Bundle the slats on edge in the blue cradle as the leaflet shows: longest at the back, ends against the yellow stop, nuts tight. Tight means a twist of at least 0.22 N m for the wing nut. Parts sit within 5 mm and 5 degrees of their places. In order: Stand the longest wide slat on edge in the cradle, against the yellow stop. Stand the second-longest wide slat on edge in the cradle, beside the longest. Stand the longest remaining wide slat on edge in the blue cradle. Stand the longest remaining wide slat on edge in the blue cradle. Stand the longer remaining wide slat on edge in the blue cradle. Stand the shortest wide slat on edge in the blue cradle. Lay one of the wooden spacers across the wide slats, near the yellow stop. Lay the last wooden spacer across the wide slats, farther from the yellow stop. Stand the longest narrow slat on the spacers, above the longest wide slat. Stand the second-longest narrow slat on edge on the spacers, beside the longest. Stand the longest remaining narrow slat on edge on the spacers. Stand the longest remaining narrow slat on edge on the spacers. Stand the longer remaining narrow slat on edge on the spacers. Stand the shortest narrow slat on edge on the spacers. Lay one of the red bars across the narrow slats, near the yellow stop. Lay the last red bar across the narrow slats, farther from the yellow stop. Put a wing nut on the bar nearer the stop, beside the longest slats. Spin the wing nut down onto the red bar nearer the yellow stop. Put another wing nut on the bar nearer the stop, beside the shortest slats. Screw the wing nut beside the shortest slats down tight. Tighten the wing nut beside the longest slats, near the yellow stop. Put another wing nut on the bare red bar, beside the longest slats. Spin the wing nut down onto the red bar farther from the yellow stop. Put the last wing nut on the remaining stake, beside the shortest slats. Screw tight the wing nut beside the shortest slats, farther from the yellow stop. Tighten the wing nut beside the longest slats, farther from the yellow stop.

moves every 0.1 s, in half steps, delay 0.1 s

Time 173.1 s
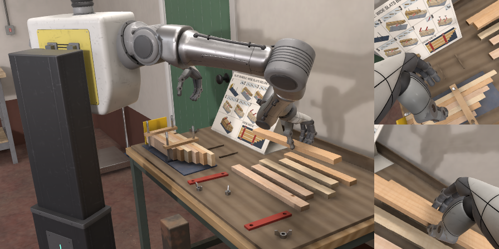C518 R578641606502599514586491549030t515528634i525574635m506574635r489574631e554553507 L497615687468588466423454456055t513485634i524413636m507414636r489413631e407544717

R366448497511496483500t503532488e483516478 L589512452495488511500
R367454521516494477500t503532488 L589510452496488510500
R377464553521494470500t502532488 L582510455496488510500
R389474580524494465500t502532488e460692541 L572508460496490510500
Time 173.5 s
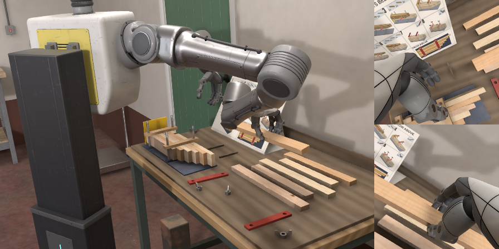C518 R553631610518595525582472550030t515528634i525574635m506574635r489574631e549567504 L515618677463583459432445452055t513485634i524413636m507414636r489413631e429547706

R403486602526494462500t502532488e456698579 L553506472499494506500
R413494618527492460500t502532488e451678601 L534504483501496503500
R419498624527492460500t502532488e448648614 L513500494
R421498623526492462500t502532488e449618617 L499498497500498500500
